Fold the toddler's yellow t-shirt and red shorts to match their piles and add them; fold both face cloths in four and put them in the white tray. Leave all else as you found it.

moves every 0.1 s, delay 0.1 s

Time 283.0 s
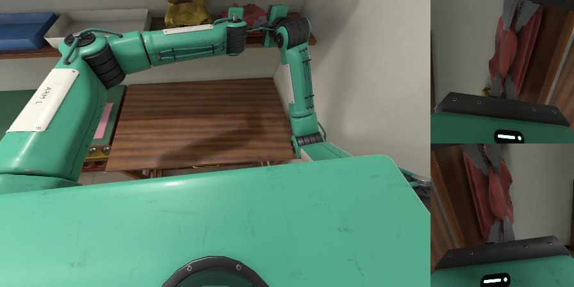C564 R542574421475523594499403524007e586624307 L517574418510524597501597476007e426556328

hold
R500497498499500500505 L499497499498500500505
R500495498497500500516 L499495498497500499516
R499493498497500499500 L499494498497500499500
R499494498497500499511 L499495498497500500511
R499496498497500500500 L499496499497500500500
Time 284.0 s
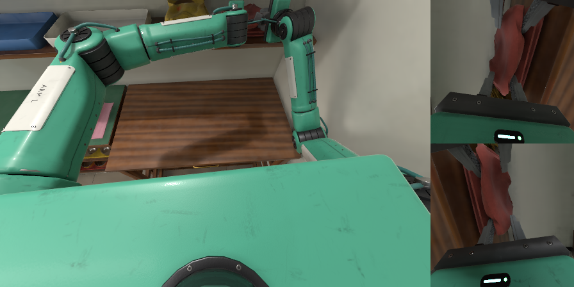C564 R542572420475530592498405530034e586621311 L517573418510531595502595469034e426553328

hold
R499498497499500500500 L499499496
R499498494 L499499494499500500500
R499498490499500500500 L499498491
R500499487 L500498488499500500500
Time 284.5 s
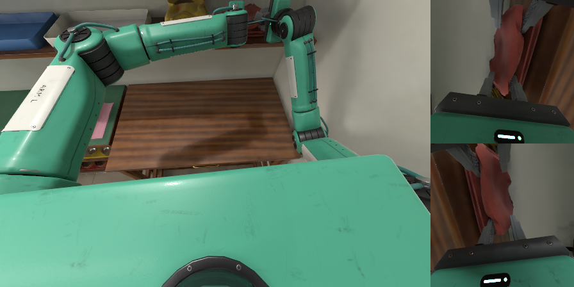C564 R542572418475531592498405532034e587621310 L517573417510531594502595468034e425553328

R500498485499500500500e499503496 L501498485
R500497484499500500500 L501498484499500499500
R500497484498500499500 L501497484498500499500
R500497485 L500498484
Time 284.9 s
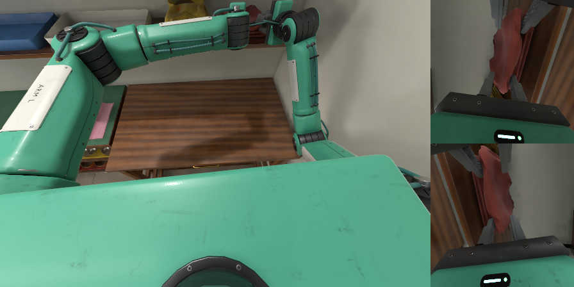C564 R542572412475533591498406533034e587623308 L517572411511533594502594466034e424553328

R500496486 L501497484e500495500
R501496486 L501496485e500494500
R501493485 L501493485e500495500
R501491484 L500491484e499498500
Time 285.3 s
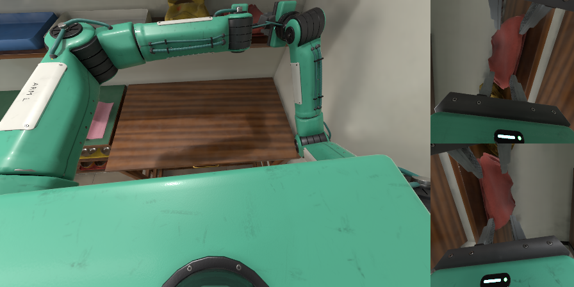C564 R543570407475533591498406534034e589623307 L518571405510534594502594466034e423550328

R500490484 L500490483
R500490485 L500490484
R499494490 L500493490
hold
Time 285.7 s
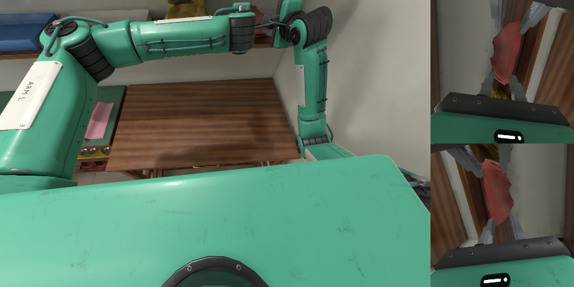C564 R544567402476533591498406534034e590623307 L519568399511533594502594466034e422550328

hold
R499499499 L499499499
R498499497500500500505 L497499497500500500505
R492502491498501500500 L490502491498499500500
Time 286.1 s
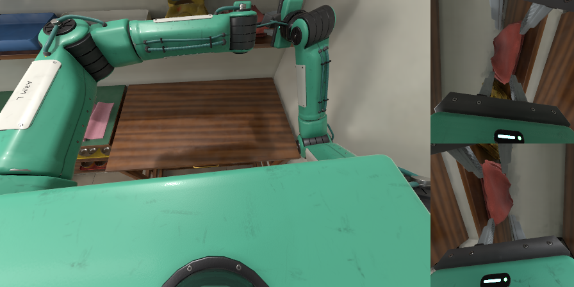C564 R543567401476533591498406534034e590623307 L519568399510534594502594466034e422550327

R485507485496501500500 L481507485496499500503
R482510482496501499500 L476511482495499500500
R481513482496501499500e488508497 L475513482495499500500
R482515482495501499500e487509496 L476513482496499500500
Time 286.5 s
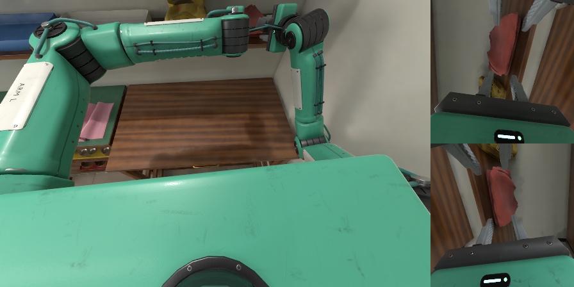C564 R537572395477539589498408539039e587625306 L510572392509540591503592460037e414551326

R482516482495501499500 L476514481496499500503
R483516482495501499504 L475516482495498501500e478505495
R482518482494501499503 L474518483494498500500e477503494
R483518483491501499500e493505499 L474518484491499500500e476505492
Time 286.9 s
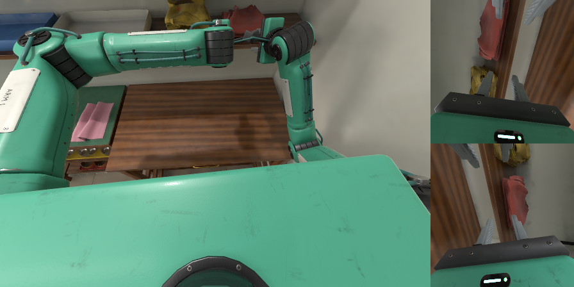C564 R531578388479545587497411545042e582629304 L501578386507545589503589455040e404553324

R484519483487500499500e485500505 L473520483486500499503e475507491
R484521483484500499500e481499506 L473523484484500499500
R483523483484500498503e481500505 L474525484484500499500
R483526483484500498500 L473528483484500499500
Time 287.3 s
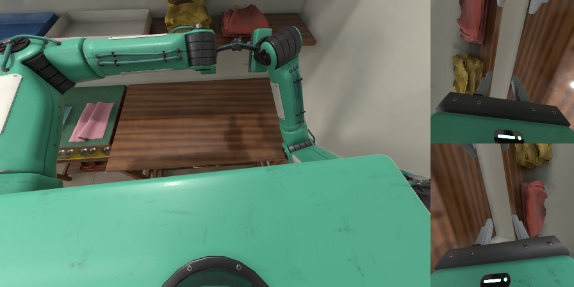C564 R524588382480561577496421561044e576629305 L490588380508561579504579438043e393556319

R485529483484500499500 L473529482484500499503
R485531484484500499500 L473530483484500499500
R485532484484500499500 L473531483484500499500
R485533485484500499500 L473533484484500499500
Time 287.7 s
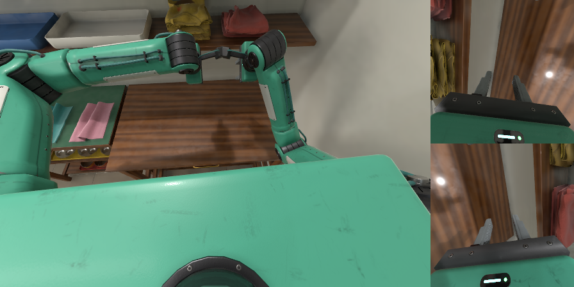C564 R517602374482579558495440580045e570631304 L477602372509579560506560420046e383561314

R485536485484500499504 L472536485484500499503
R486538485484500499500 L471538484484500499500
R487540485484499499504e493507492 L470540483484500499500
R487541485484500499500e500504494 L470541483484500499500
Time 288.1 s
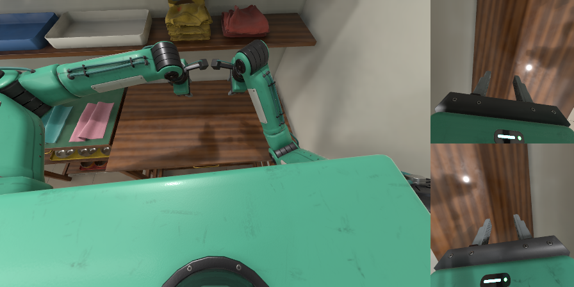C564 R511618368483591538493460592050e566634301 L465619365511591540506539408049e374568306

R489540486485500499500e503503496 L471539485485500499500
R494524492491500500500e502501498 L482524490491500499500
R498508497497500500500 L493509496497500500504
hold
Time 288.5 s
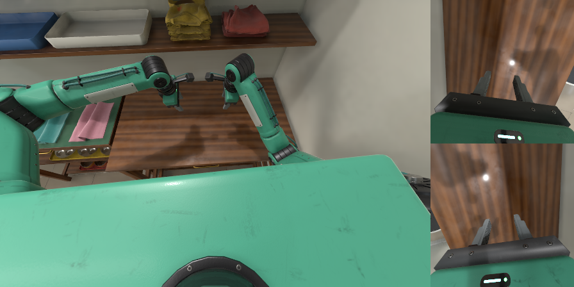C564 R508630365484596525493474596050e567635299 L457630361512596527507526404052e370572301

L502499499500500500497
R501498499
hold
hold
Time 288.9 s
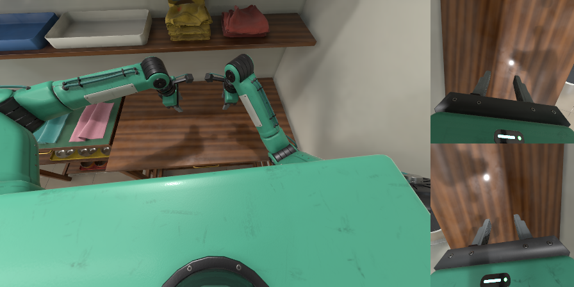C564 R508630365484596525493474596050e567635299 L457630361512596527507526404050e369572302

hold
hold
hold
R502500499 L502499499
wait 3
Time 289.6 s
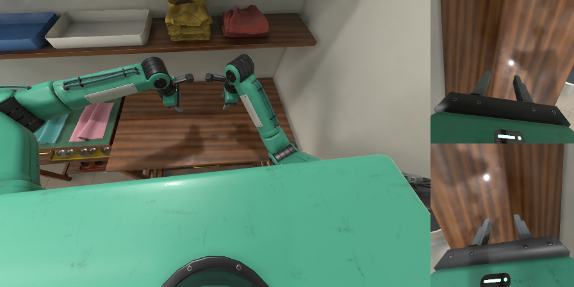C564 R508630365484596525493474596050e567636299 L458630361512596527507526404050e370572302

hold
B500504500
B501510500
B502517499
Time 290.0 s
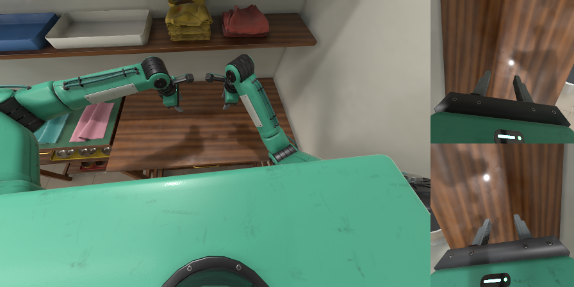C564 R508630365484595525493474596050e566636299 L457630361512596527507526404050e369572302

B503525499
R498499500 B503532500
L498499499500500500500 B504539500
B504545499
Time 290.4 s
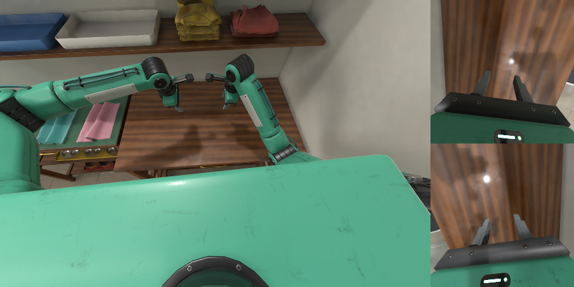C564 R508630365484596525493474596050e566635299 L457630362512596527507526404050e369572302

B505550499
B505555499
L500499499 B506560499
B507564499
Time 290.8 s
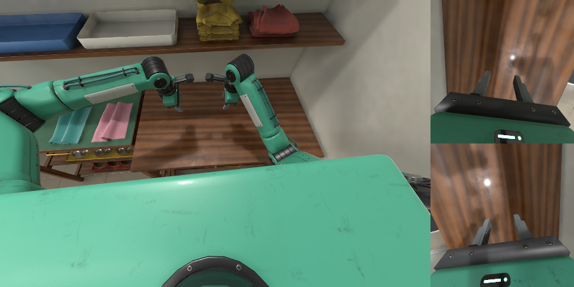C564 R508630365484596525493474596050e570635299 L457630362512596527507526404050e373572302

B507568499
B507570499
B507572499
B507573499
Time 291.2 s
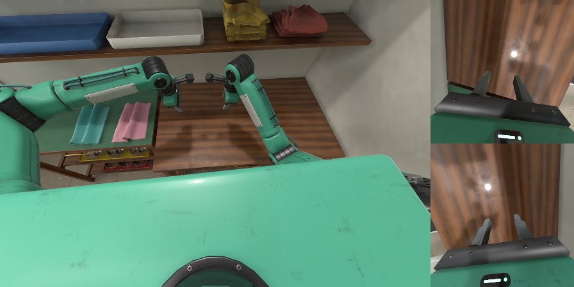C564 R508630365484596525493474596050e567635299 L458630362512596527507526404050e370572302

B507574499
B507573499
B507572499
B507570499
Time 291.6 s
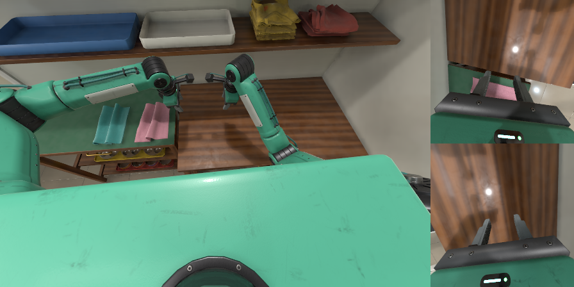C564 R508630365484596525493474596050e567635299 L458630362512596527507526404050e370572302

B507567499
B507563499
R502499499 B506559499
B505555499
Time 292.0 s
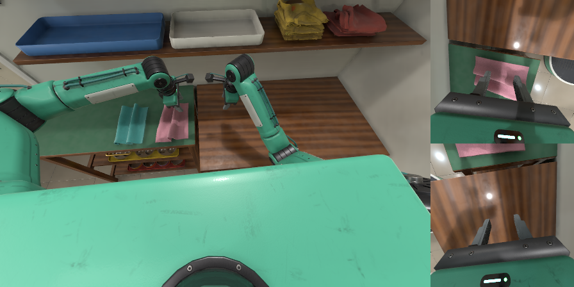C564 R508630365484596525493474596050e568635299 L458630362512596527507526404050e370572302

B505551499
B505545499
B504538499
B503531500
